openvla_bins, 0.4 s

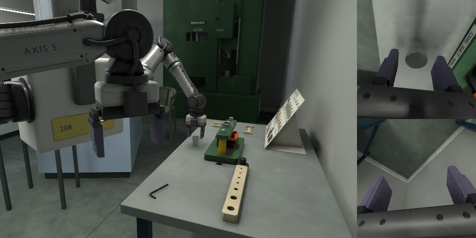R -85 40 430, -1 97 26, 87 -12 48, 94. L 89 81 1278, -2 97 26, 94 10 -33, 57. Base. Camera 1288, 1 -97 -26

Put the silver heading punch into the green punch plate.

128 128 128 128 128 128 255 128 129 128 128 128 128 46 128 128 128
